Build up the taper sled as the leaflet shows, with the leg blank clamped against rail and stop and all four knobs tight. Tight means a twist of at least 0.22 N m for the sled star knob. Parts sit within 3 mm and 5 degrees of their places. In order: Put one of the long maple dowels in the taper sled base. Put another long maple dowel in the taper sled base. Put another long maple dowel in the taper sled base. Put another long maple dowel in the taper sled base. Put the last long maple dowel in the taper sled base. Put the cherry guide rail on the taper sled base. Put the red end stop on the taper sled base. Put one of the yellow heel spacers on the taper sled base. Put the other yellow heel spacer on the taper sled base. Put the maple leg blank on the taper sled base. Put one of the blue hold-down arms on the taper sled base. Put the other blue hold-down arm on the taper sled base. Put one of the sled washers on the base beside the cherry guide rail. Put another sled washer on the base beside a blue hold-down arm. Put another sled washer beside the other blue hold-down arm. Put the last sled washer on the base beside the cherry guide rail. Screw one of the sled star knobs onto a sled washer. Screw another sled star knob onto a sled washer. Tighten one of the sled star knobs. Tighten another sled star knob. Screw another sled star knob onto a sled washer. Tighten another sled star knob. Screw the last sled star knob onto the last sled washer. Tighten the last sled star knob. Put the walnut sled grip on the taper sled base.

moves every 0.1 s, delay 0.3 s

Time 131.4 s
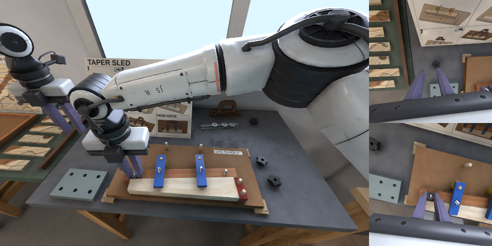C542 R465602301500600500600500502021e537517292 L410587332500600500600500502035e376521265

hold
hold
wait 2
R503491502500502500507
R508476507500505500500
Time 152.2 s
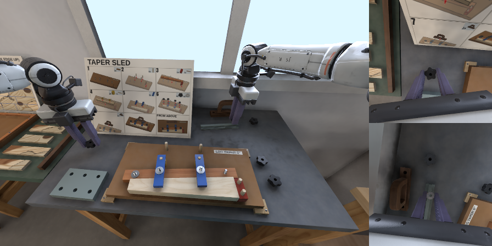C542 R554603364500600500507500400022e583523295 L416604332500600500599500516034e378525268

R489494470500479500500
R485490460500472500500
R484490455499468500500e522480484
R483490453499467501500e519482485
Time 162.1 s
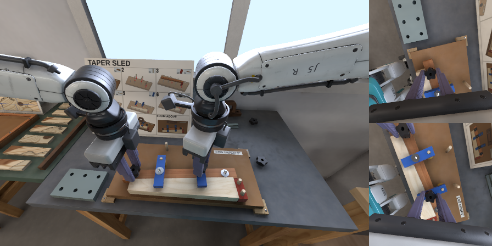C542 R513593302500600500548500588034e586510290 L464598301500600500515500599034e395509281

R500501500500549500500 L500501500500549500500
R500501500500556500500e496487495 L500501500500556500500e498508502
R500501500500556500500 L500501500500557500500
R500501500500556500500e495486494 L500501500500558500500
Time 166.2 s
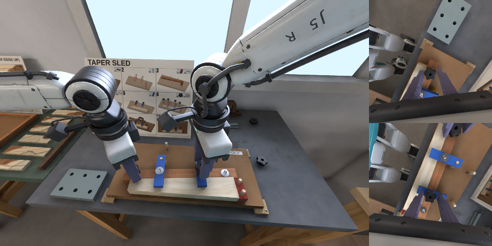C542 R513594302500600500471500596043e563480271 L464598301500600500440500580043e391527284

R500500500500450500500 L500500500500443500500e501494499
R500501500500450500500 L500500500500443500500
R500501500500450500500 L500500500500444500500
R500500500500450500500 L500500500500444500500e503495500
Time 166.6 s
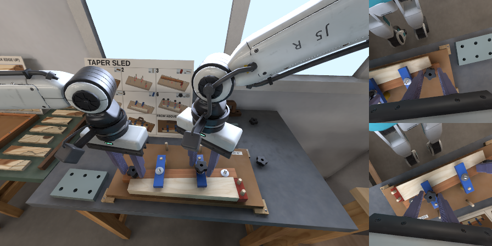C542 R513594302500600500413500549043e572486277 L464599301500600500400500507043e391525284

R500500500500450500500 L500500500500443500500
R500500500500450500500e508513508 L500500500499443500500e503493499
R499500500500449500500 L500500500499443500500
R500500500500449500500 L500500500500443500500
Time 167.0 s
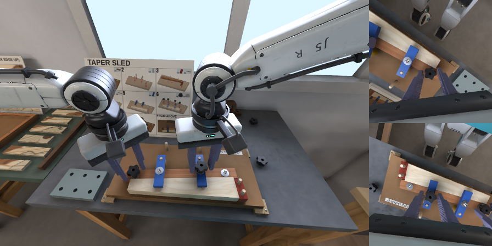C542 R513594302500600500403500474043e578493282 L464598301500600500430501429043e392522283

R500500500500450500500 L500500500500443500500e502494499
R500500500500450500500 L500500500500443500500
R500500500500450500500e505512505 L500500500500443500500
R500501500500450500500 L500500500500444500500e502493499
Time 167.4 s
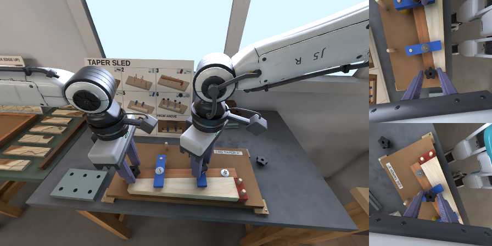C542 R513594302500600500449500414043e582500286 L464598301500600500510500400043e392520283

R500500500500450500500 L500500500500444500500
R500500499499450500500 L500500500500443500500e502493499
R500500500500450500500 L500500500499443500500
R500501500500450500500e502509503 L500500500500443499500e502492498
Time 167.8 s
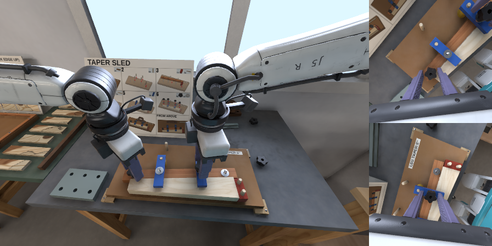C542 R513594302500600501523501403043e584505288 L464598301500600500582500443043e393517282

R500501500500449499500 L500500500500443499500
R500500500500449500500 L500500499500444500500
R500500500500450500500 L500500500500444500500e503491498
R500500500500450500500 L500500500500443500500
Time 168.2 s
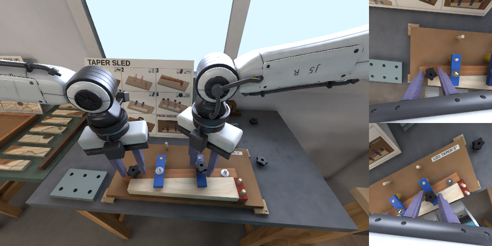C542 R513594302500600500584500446043e586511290 L464598301500600500596500527043e394514282

R500500500500453500487e500506502 L500500500500447500486
R500500500500471500500 L500500500500467500500
L500500500
hold
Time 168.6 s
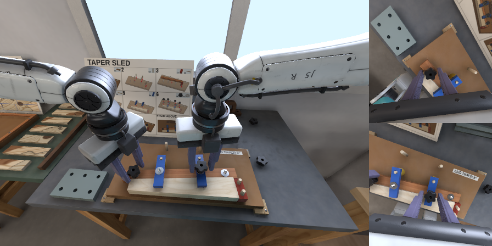C542 R513594302500600500598500521043e587516292 L464598301500600500542500591043e395511281

R500500500500500500493
hold
hold
hold
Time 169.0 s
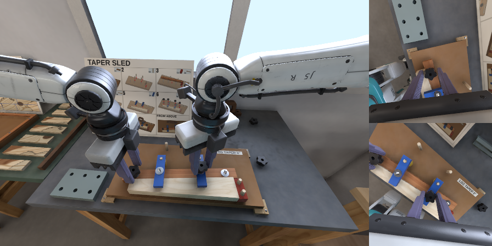C542 R513594302500600500589500545034e587516292 L464598301500600500514500599043e395510281

hold
L500500500500500500493
L500500500500500500504
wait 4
R500500500500523500500 L500500500500524500500
R500500500500547500500 L500500500500548500500e497506501
R500500500500554500500 L500500500500557500500
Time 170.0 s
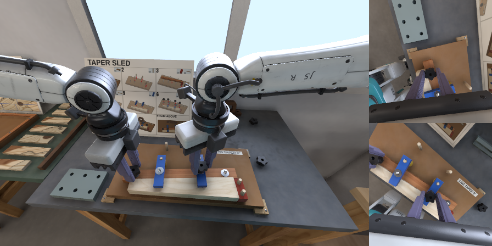C542 R513594302500600500589500545034e587516292 L464598301500600500515500599034e395510281

R500500500500555500500e496487496 L500500500500558500500
R500500500500555500500 L500500500500557500500e497507501
R500500500500555500500 L500500500500557500500
R500500500500555500500 L500500500500557500500e498506501
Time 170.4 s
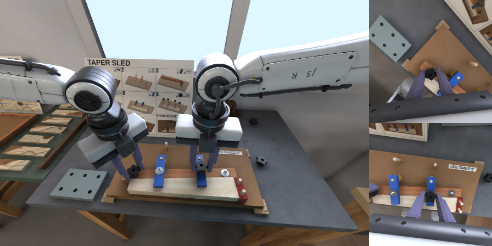C542 R513594302500600500598500481034e587514291 L464598301500600500574500567034e394512281

R500500500500555500500 L499500500500557500500
R500500500500555500500 L499500500500558500500
R500500500500555500500e493486495 L499500500500558500500e499506501
R500500500500555500500 L499500500500557500500
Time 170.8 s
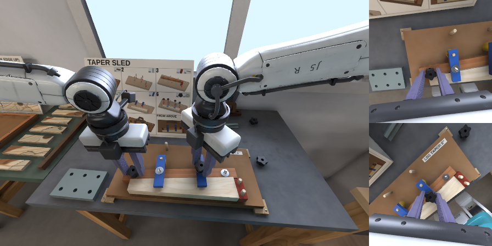C542 R513594302500600500551500414034e585508289 L464598301500600500599500486034e393515282

R499500500500555500500 L499500500500557500500
R499500500500555500500e492484493 L498500500500558501500e499505501
R499500500500555500500 L498500500500558501500
R499500500500555500500 L498500500500557500500e499504500
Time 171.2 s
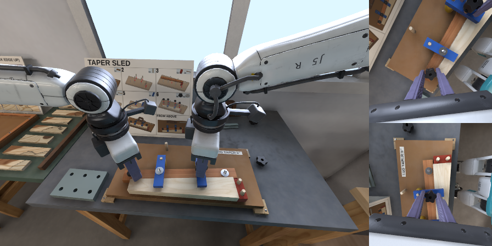C542 R513594302500600500470500405034e583503287 L465599301500600500552500415034e392518283

R500500501500554500500e490483490 L498500500500557500500
R500500501500554500500 L498500501501557500500
R500500501500555500500 L498500501501557500500
R500500501500555500500 L498500501501557501500e500504501
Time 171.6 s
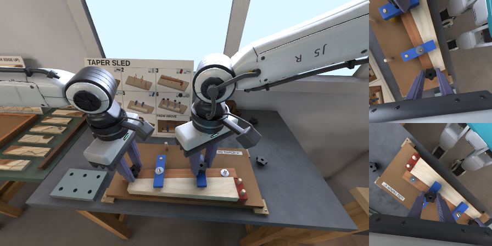C542 R513594302500600500409500459034e579496284 L465599301500600500468500405034e392521283

R500500501500555500500 L499500501501558500500
R500500501500555500500 L499500501501558500500e499503500
R500500501500555500500 L499500501501557500500
R500500501500555500500 L499500501500557500500
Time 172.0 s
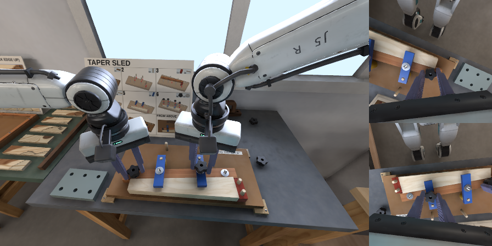C542 R513594302500600500408500540034e574489279 L465599301500600500407500465034e392523284

R500500500500555500500 L499500501500558500500e499504500
R500500500500554500500e474485481 L499500501501558500500
R500500500500550499500 L500500501500553500500
R500500500500531499500 L500500501500533500500
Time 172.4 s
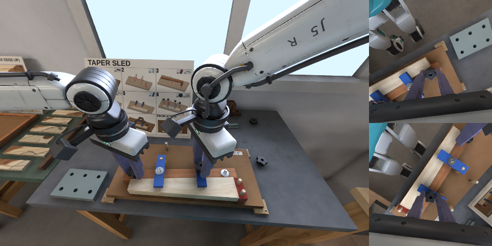C542 R513594302500600500470500595034e566482274 L464599301500600500413500549034e391526284

R500500500500511500500
hold
hold
R500500500500500500514 L500500501500500500515
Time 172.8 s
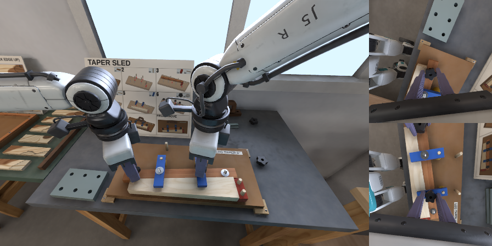C542 R513594302500600500528500596034e557477267 L464599301500600500458500591034e391527284

R500500500500500500509 L500500501500500500509
hold
hold
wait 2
R500500500500487500500 L500500499500489500500
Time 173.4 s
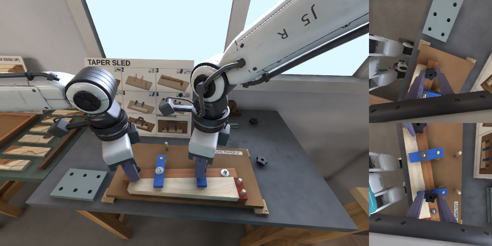C542 R513594302500600500528500596048e557477267 L464599301500600500459500591034e391527284

R500500500500464500500 L500500499500468500500e500496499
R500500500500448500500 L500500500500454500500
R500500501500444500500 L500500500500450500500
R500500500500443500500 L500500500500450500500e500495499
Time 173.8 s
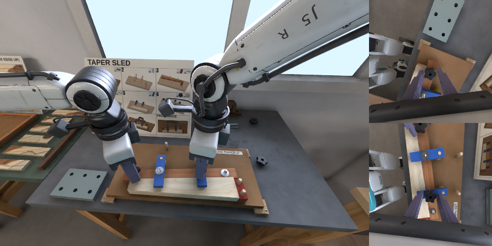C542 R513594302500600500521500598043e558477267 L464599301500600500452500588043e391527284

R500500500501443500500 L500500500500450500500
R500500500500444500500 L501500500500449500500
R500500500500444500500 L500500500500449500500e501493499
R500501500500444500500 L500500500500450500500
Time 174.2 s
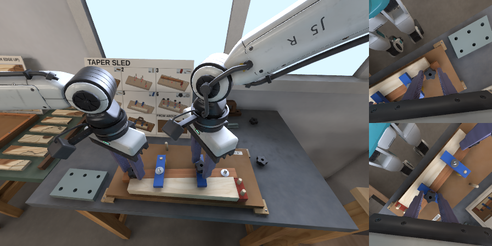C542 R513594302500600500442500581043e568483274 L464599301500600500406500533043e391525284

R500501499500443500500 L500500500500450500500
R500500500500443500500 L500500500500450500500
R500500500500444500500 L500500500500450500500e501494499
R500500500500444500500 L500500500500449500500
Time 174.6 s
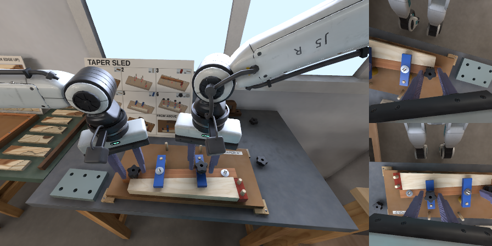C542 R513594302500600500400500508043e575491280 L464599301500600500409500458043e391523283

R500500500500443500500e508515507 L500500500500449500500
R500500500500443500500 L500500500499450500500
R500500500500444500500 L500500500499450500500e502495500
R500500500500444500500 L500500500500450500500
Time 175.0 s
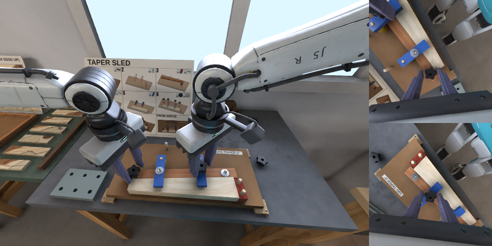C542 R513594302500600500430500429043e581499285 L464599301500600501465501407043e392521283

R500500500500443500500e504513506 L500500500500450500500e501493498
R500501500499443500500 L499500500500449500500
R500500500500444500500 L500500500500449500500
R500500500500444500500e503511504 L500500500500450500500e502494499
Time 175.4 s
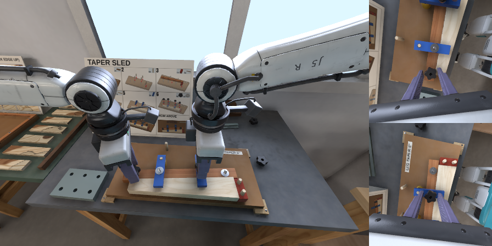C542 R513594302500600501509501400043e584505288 L464599301500600500540500408043e392519283

R500500500500443499500 L500500500500450500500
R500500500500443499500 L500500500500450500500e502493499
R500500500500443500500 L500500500500450499500
R500500500500443500500e503511503 L500500500500449499500
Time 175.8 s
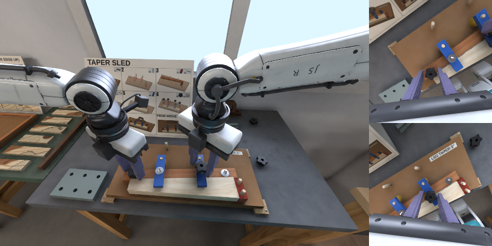C542 R513594302500600500582500442043e586511290 L464599301500600500593500462043e393517282

R500501500500444500500 L500500500500449500500e502492498
R500500500500457500487 L501500500500461500486
R501500500500479500500 L500499500500482500500
hold
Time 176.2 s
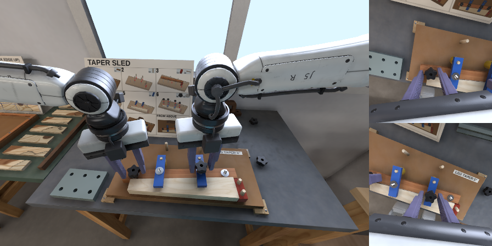C542 R513594302500600500597500526043e587516292 L464599301500600500593500538043e393514282

L500500500
R500500500500501500493
hold
R500500500500500500504 L500501500500500500493
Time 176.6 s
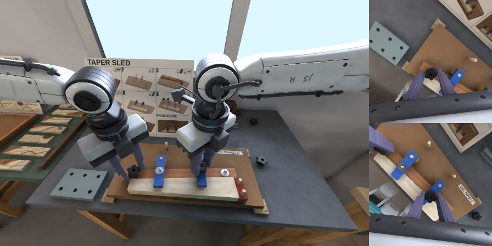C542 R513594302500600500579500561034e588518292 L464598301500600500574500568035e394512282

L500501500500500500504
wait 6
R500500500500524500500e498492498 L500501500500521500500
R500500500500549500500 L500501500500543500500
R500500500500557500500 L500501500500550500500
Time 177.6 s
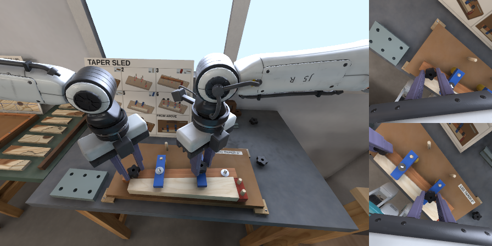C542 R513594302500600500579500561034e588518292 L464598301500600500574500568034e394512282

R500500500500558500500e497489497 L500501499500551500500e499505501
R500500500500558500500 L499501499500551500500
R500500500500558500500 L499501499500551501500
R500500500500558500500e496487496 L499501499500550501500e500505502
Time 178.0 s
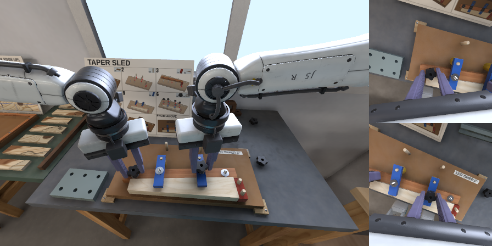C542 R513594302500600500600500507034e587515291 L464599301500600500597500523034e393515282

R500500500500558500500 L499501499500550501500
R500500500500558500500e495486495 L499501500500551501500
R500500500500558500500 L498501500500551501500
R500500500500558500500e494485494 L498501500500550501500e499504500
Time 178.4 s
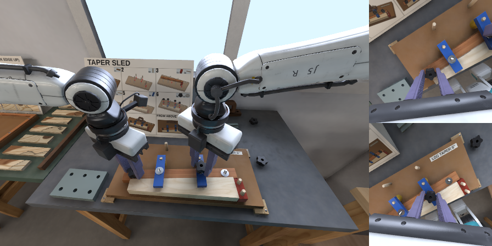C542 R513594302500600500569500427034e585510290 L465599301501600500586500448034e393517282

R500500500500558500500 L498501500500550501500
R500500500500558500500 L498501500501551501500
R500500500500558500500e492484492 L498501500501551500500e499503500
R500500500500558500500 L498501501501550500500
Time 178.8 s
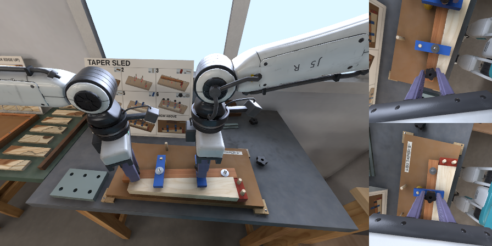C542 R513594302500600500487500401034e583504287 L465599301501600500525500403034e392520283

R500500500500557500500 L498501501501550500500
R500500500500557500500e488482490 L498501501501550500500
R500500500500558500500 L498501501501550500500
R500500500500558500500 L498501501501551500500e500503500
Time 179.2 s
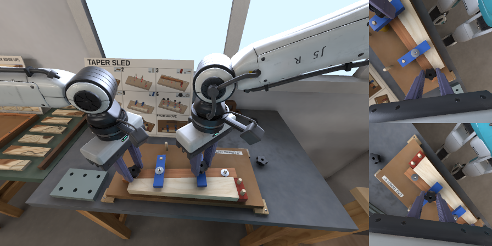C542 R513594302500600500415500448034e580497284 L465599301500600500450500413034e392522284

R500500500500558500500 L499501502501551500500
R500500500500558500500 L499501502501550500500
R500500500500558500500 L499501502501550500500e499503500
R500500500500557500500 L499501502501551500500
